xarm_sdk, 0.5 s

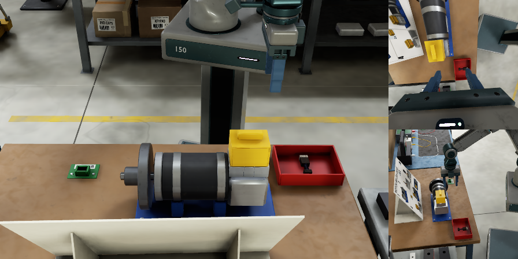R 522 240 290, 0 0 -100, -96 -28 0, 60. Camera 1317 315 741, -77 -23 -60, -29 96 0
arm.set_servo_cartesian([522.4, 239.7, 289.7, -180.0, -0.2, -73.5])
arm.set_gripper_position(464)

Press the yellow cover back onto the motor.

finish()
